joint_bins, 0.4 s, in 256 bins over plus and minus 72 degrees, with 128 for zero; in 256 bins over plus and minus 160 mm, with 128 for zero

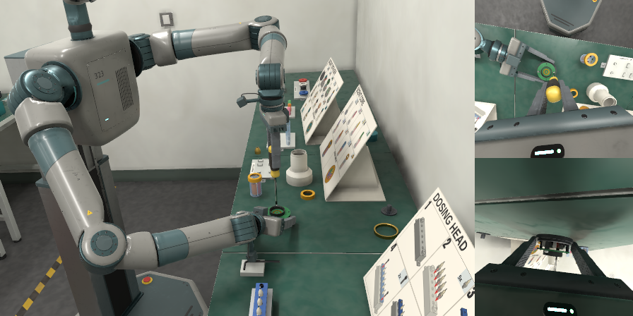R joints 40 28 -64 84 -76 41 -68, 601 47 18, 8 90 -44, -100 9 0, 91. L joints 95 26 -101 101 93 -80 -73, 591 82 194, 0 0 -100, -53 85 0, 29. Torso joints 768. Base. Camera 963 -1026 780, -37 82 -44, 93 37 -9

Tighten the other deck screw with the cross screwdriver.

128 128 128 129 128 128 129 162 130 128 126 129 129 129 215 0 126 128 128 128
